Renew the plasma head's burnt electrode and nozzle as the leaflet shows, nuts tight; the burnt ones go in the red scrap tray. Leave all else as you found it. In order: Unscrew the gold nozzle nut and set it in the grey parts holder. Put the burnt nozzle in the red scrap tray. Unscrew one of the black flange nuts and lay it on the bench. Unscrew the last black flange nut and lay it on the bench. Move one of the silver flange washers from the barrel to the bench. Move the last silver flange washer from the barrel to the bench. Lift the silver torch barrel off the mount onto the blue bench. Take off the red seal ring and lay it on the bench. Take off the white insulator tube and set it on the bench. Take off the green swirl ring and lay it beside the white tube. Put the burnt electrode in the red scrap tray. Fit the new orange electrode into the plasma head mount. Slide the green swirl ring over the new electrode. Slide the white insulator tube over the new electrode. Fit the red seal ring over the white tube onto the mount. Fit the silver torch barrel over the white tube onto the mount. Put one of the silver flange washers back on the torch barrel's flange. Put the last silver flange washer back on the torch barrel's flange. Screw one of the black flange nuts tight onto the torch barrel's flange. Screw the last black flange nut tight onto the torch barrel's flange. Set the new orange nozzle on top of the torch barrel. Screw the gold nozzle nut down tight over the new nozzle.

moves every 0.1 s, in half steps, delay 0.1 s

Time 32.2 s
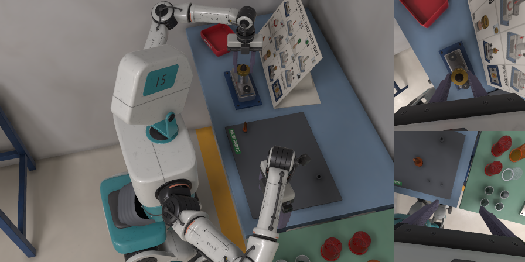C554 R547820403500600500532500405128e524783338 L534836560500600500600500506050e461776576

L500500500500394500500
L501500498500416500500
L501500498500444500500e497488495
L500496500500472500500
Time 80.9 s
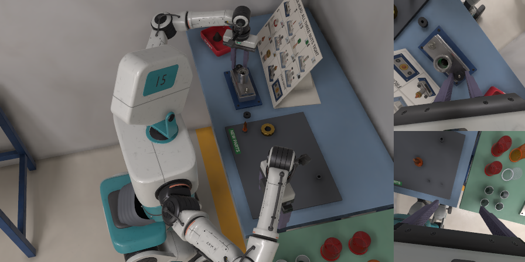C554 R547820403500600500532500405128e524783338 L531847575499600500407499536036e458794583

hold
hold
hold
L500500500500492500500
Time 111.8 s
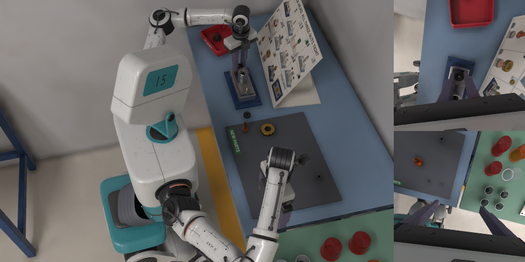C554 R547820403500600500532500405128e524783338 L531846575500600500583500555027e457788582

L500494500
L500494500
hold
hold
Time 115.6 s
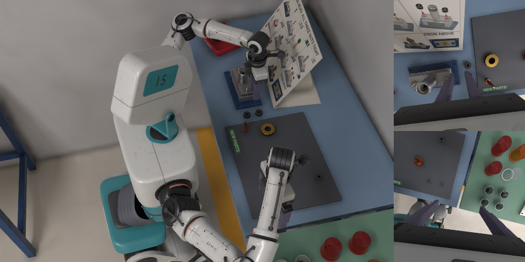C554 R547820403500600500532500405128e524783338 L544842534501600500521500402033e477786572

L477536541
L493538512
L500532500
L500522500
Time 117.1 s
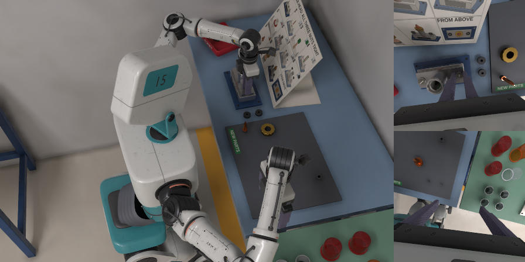C554 R547820403500600500532500405128e524783338 L537848545500600500521500402022e470791578

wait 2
L500472500
L498446496e499472492
L486446473
L473470447
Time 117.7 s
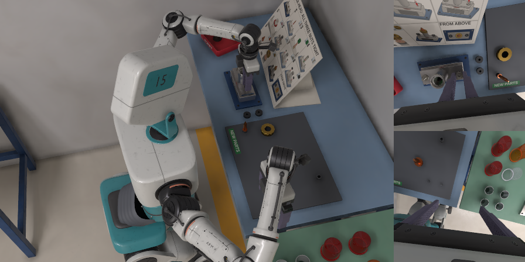C554 R547820403500600500532500405128e524783338 L537841544500600500521500402022e470788577

L469510436
L468544435
L468562435
L470564439
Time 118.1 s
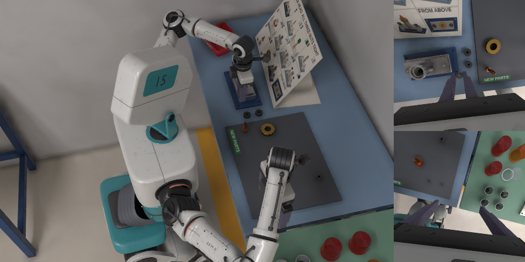C554 R547820403500600500532500405128e524783338 L530845531500600501521500402022e471787576

L477562453
L484558469
L491548482
L497534495500500500511
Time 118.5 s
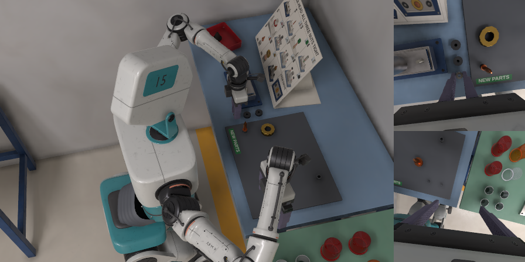C554 R547820403500600500532500405128e524783338 L525858521500600500521500402022e474791576

L500516500
hold
L500500500
hold
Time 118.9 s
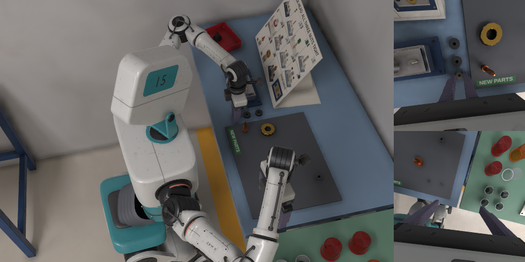C554 R547820403500600500532500405128e524783338 L525861521500600500521500402022e474792576

hold
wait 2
L500482500e496484499
L502462504
L504442521
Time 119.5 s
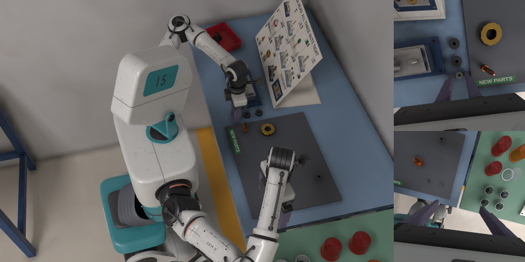C554 R547820403500600500532500405128e524783338 L525861521500600500521500402033e474791576

L504430542
L506428559
L507434568
L507438573
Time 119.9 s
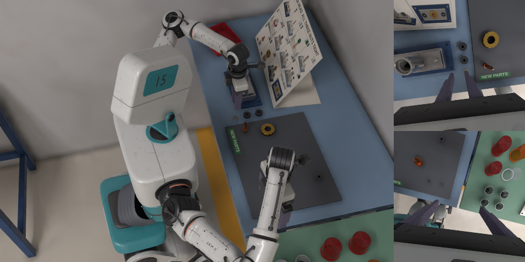C554 R547820403500600500532500405128e524783338 L526846529500600500521500402033e469787577

L508440576
L509448580
L510460586
L511478591e482498506
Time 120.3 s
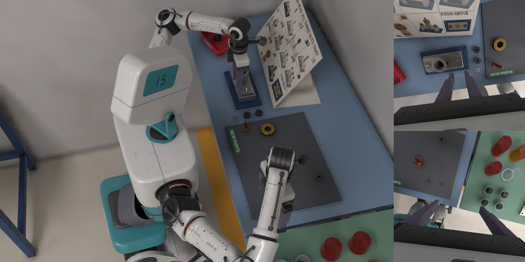C554 R547820403500600500532500405128e524783338 L528834544500600499521499402033e463786579

L511494594
L511508594
L512524587
L507550560
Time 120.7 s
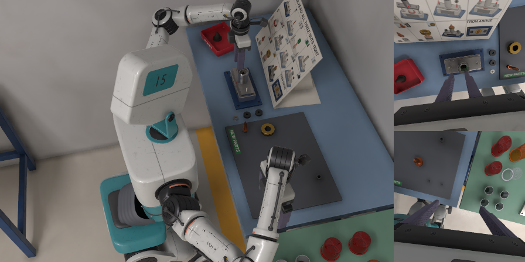C554 R547820403500600500532500405128e524783338 L530830566500600499521499402033e460787581

L503572528
L501568508
L502548501
L500532500
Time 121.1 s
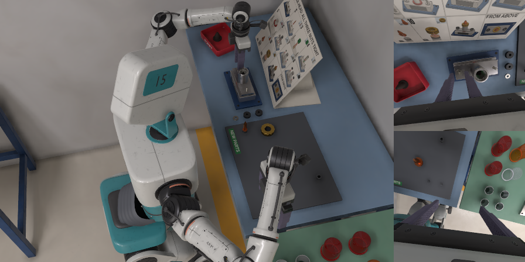C554 R547820403500600500532500405128e524783338 L531843575500600500521500402033e458793583

L500522500
L500510500
hold
hold
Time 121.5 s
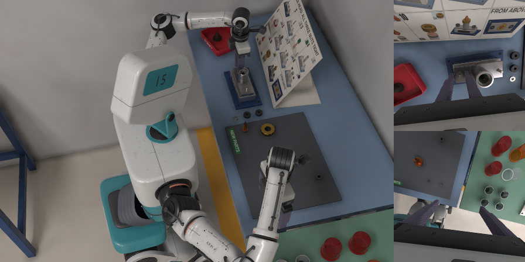C554 R547820403500600500532500405128e524783338 L531848575500600500521500402033e457795583

L500500500500500500481
hold
hold
hold
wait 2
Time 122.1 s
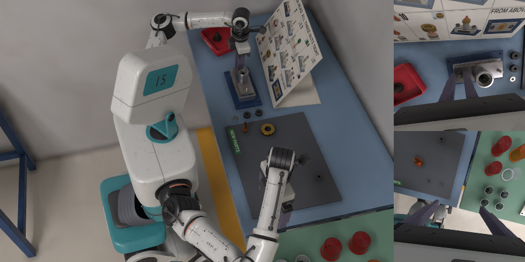C554 R547820403500600500532500405128e524783338 L531848575500600500521500402022e457795583

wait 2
L500472500
L497446503
L482446522
L466468542e468492505
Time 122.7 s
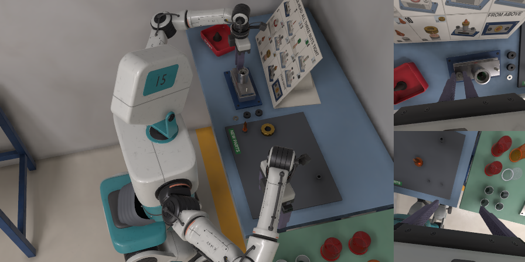C554 R547820403500600500532500405128e524783338 L531844575500600500521500402022e458793583

L457508553e453508510
L454544553
L457562550
L462566546
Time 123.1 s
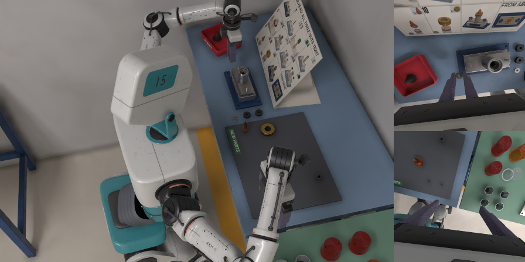C554 R547820403500600500532500405128e524783338 L522843585500600500521500402022e449795585

L472566534
L482560522
L491546511
L497532503500500500511
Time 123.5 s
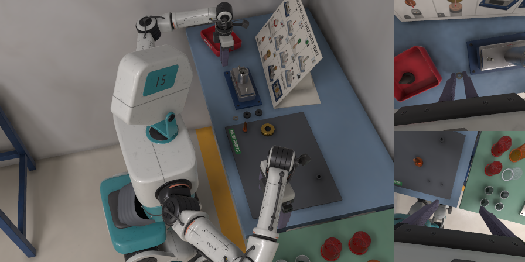C554 R547820403500600500532500405128e524783338 L515857593500600500521500402022e442801586

L500518500
hold
hold
hold
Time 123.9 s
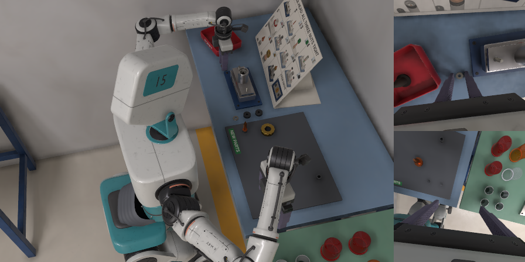C554 R547820403500600500532500405128e524783338 L515862593500600500521500402033e441802586

hold
L500490500
L501476498500500500521
L506448489
L511424480
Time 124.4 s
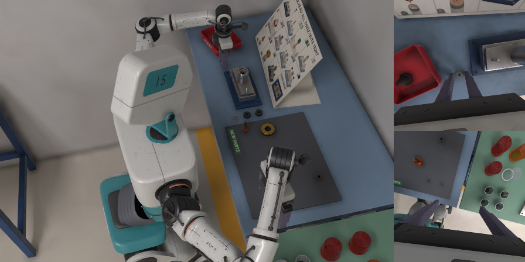C554 R547820403500600500532500405128e524783338 L515858593500600500521500402033e441801586

L521414465e529464493
L526418452
L533424441
L537434432
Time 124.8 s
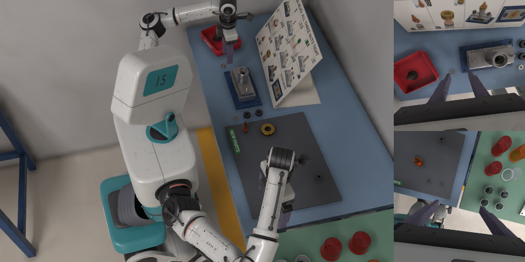C554 R547820403500600500532500405128e524783338 L520840584500600500521500402054e447795585

L542450423
L543470419
L545498420
L540526429
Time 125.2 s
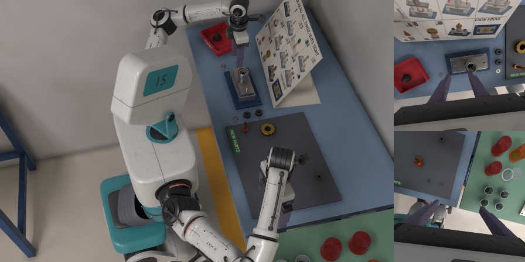C554 R547820403500600500532500405128e524783338 L530830568500600501521501402054e459788581

L524548458e517504496
L509556486
L500546500
L499532502
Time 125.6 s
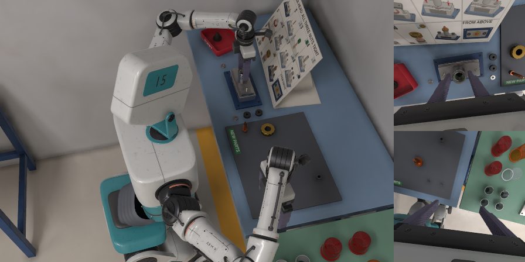C554 R547820403500600500532500405128e524783338 L534840560499600500521501402054e464789580

L500516500
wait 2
L499500502500500500460
L500500500500500500460
L500500500500500500460
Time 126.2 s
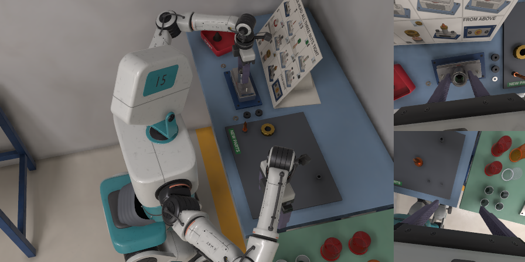C554 R547820403500600500532500405128e524783338 L534844560500600500521500402054e463791580

hold
L500500500500500500460
hold
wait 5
L500474500
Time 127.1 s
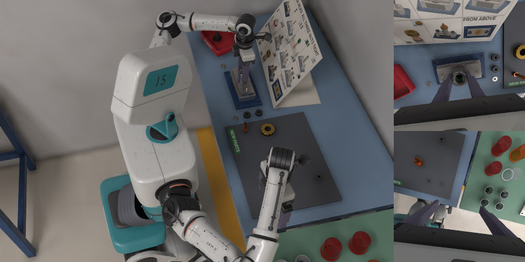C554 R547820403500600500532500405128e524783338 L534844560500600500521500402041e463791580

L500448500
L500424500
L494414498
L469430485e479460494
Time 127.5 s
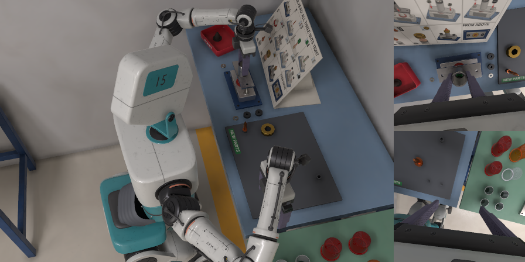C554 R547820403500600500532500405128e524783338 L534831560500600500521500402041e464787579

L442462470e452470505
L433516468e446506518
L440564472
L449590474
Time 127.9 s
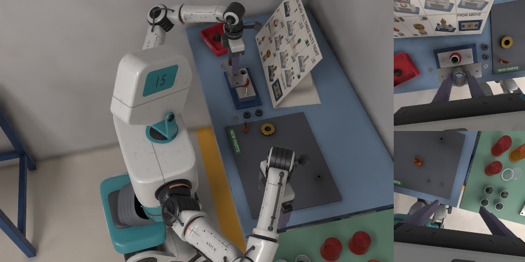C554 R547820403500600500532500405128e524783338 L522828554501600501521501402041e457783580

L455592476
L463586482
L475576487
L486554491
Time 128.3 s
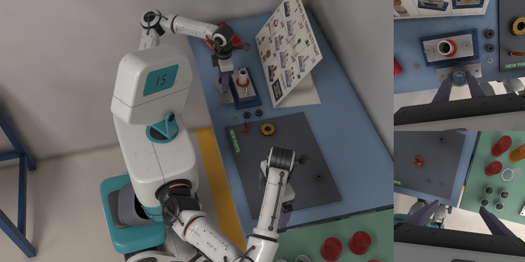C554 R547820403500600500532500405128e524783338 L513848550500600500521500402041e449792584

L495536496500500500513
L500516500
L500504500
hold
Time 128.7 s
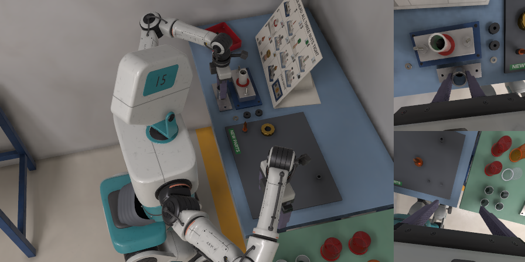C554 R547820403500600500532500405128e524783338 L512855549500600500521500402051e447795585

hold
hold
L500486500
L500470500
L500456500e501480496
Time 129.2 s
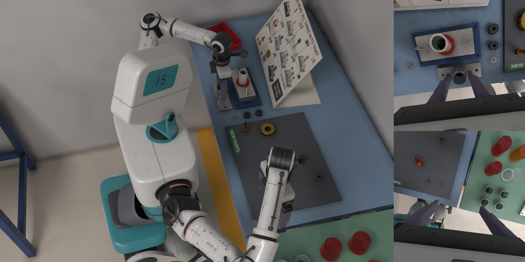C554 R547820403500600500532500405128e524783338 L512853549500600500521500402054e447795585

L502446501500500500512e505476494
L516430508e518472491
L534420518e533464485
L557432528
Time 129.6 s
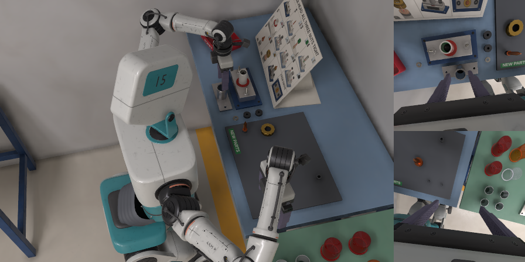C554 R547820403500600500532500405128e524783338 L514841550500600500521500402054e448790584

L575458535
L579496539
L573528537
L545556524
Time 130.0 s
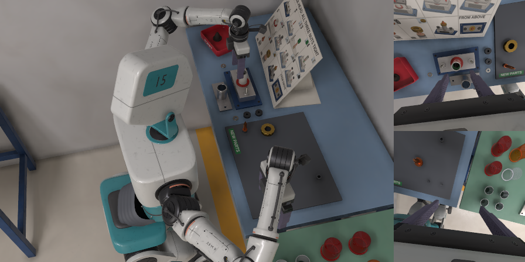C554 R547820403500600500532500405128e524783338 L528832557500600500521500402066e460785580

L516570508
L502568501
L500556500e491516508
L500542500e493508505
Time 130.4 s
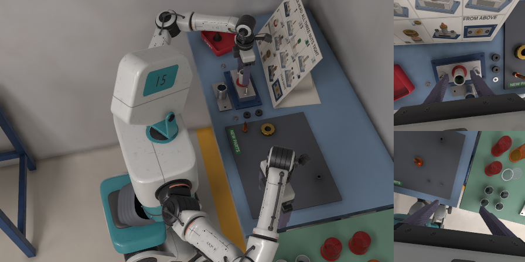C554 R547820403500600500532500405128e524783338 L534846560500600500521500402066e463790580

L500528500
hold
L499504502
L500500500
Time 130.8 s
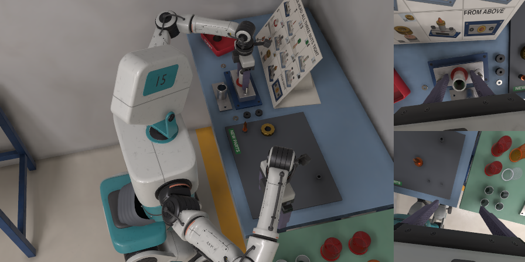C554 R547820403500600500532500405128e524783338 L534851560500600500521500402066e462791581

L500500500500500500480
hold
hold
hold
hold
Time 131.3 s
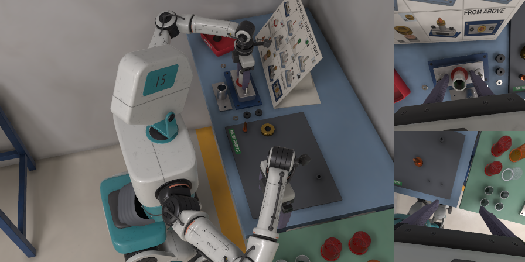C554 R547820403500600500532500405128e524783338 L534851560500600500521500402055e462791581

hold
hold
L500500500500500500493
L500500500500500500504
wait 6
L500472500
L500442500
L500420500
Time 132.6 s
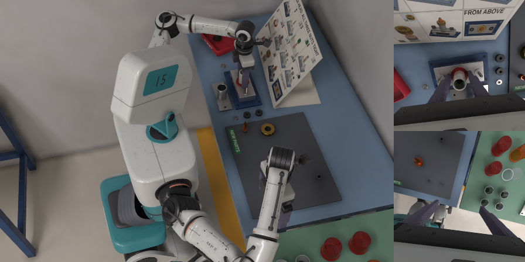C554 R547820403500600500532500405128e524783338 L534849560500600500521500402053e462791581

L496414502
L472430518
L447458539
L433498551
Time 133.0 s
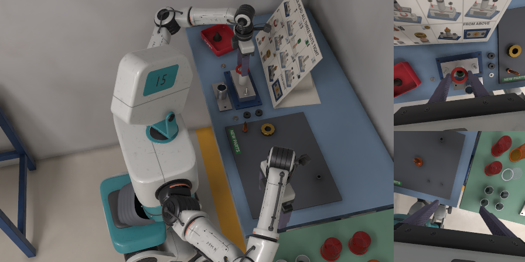C554 R547820403500600500532500405128e524783338 L532832562500600500521500402053e461785580

L431530552
L437552549
L440564544
L445574542
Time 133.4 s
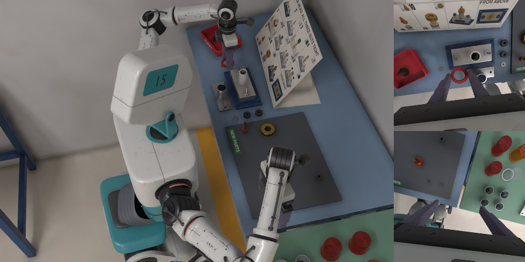C554 R547820403500600500532500405128e524783338 L517837573500600500521500402053e446792584

L450578539
L462574528
L476566517
L488552508
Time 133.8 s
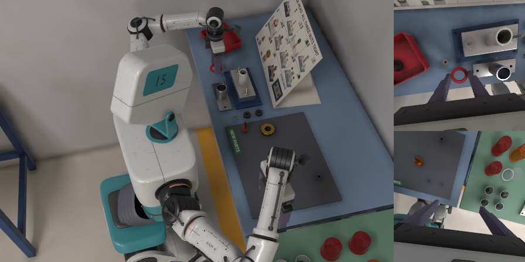C554 R547820403500600500532500405128e524783338 L507851580500600500521500402053e433801586

L497536503500500500513
L500516500
L501504498
hold
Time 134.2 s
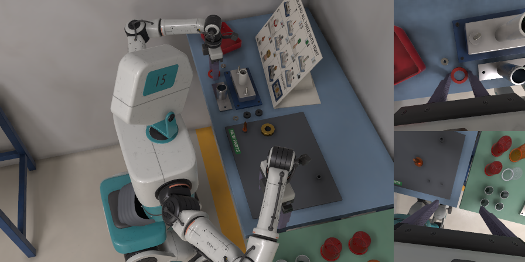C554 R547820403500600500532500405128e524783338 L505862582500600500521500402053e430804586

L500500500
hold
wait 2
L500488500
L501470498500500500479
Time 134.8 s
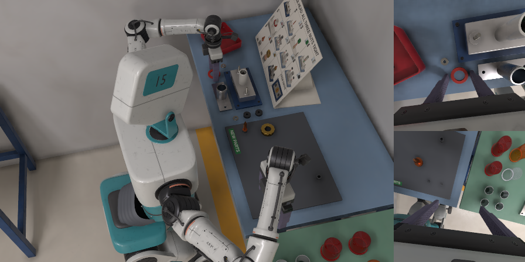C554 R547820403500600500532500405128e524783338 L505862582500600500521500402066e430804586

L511444493e514476499
L519424487e530466498
L533418475
L543426466
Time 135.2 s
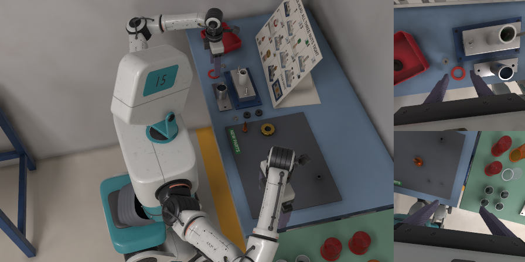C554 R547820403500600500532500405128e524783338 L507850580500600500521500402066e434800586

L554430459
L560436456
L563454451
L569474448
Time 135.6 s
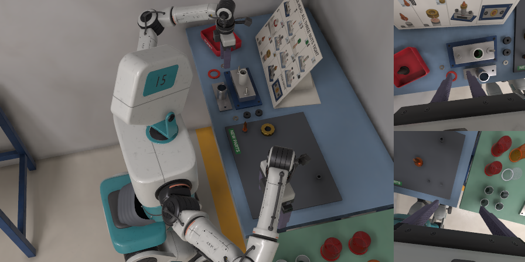C554 R547820403500600500532500405128e524783338 L518835572500600500521500402045e448790584

L567504449
L560528456
L536544475e526504493
L512550492e500510503
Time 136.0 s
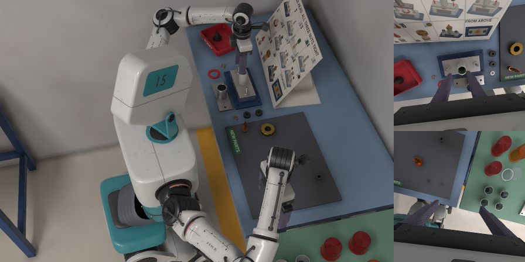C554 R547820403500600500532500405128e524783338 L532834561499600500521500402045e463786579

L500542500
L499530502
L500514500
hold
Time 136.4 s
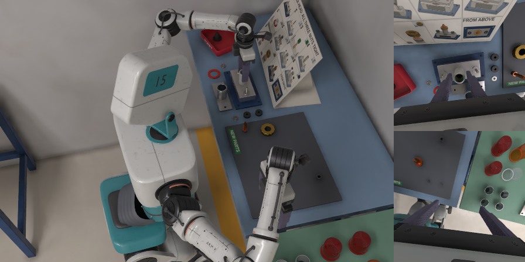C554 R547820403500600500532500405128e524783338 L534843560500600500521500402045e463788580

hold
L500500500500500500479
hold
hold
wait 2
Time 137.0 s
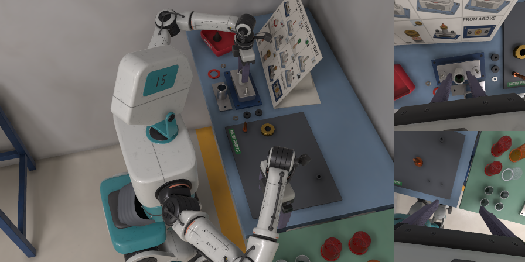C554 R547820403500600500532500405128e524783338 L534844560500600500521500402045e463788580

hold
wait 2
L500472500
L500442500
L500418500
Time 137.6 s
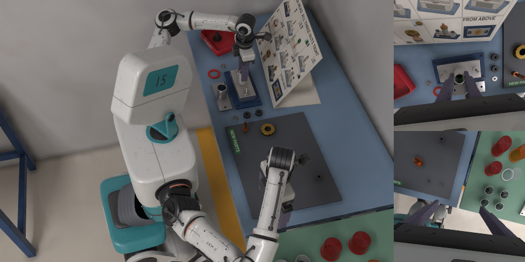C554 R547820403500600500532500405128e524783338 L534841560500600500521500402032e463788580

L498414506
L493432533e495470491
L486462564e480478499
L483498584e472498508
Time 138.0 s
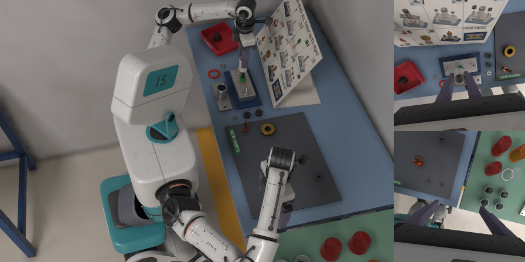C554 R547820403500600500532500405128e524783338 L533825563500600500521500402032e464781577

L482528591e472518516
L483548590e470526517
L484560583e473530517
L485570573
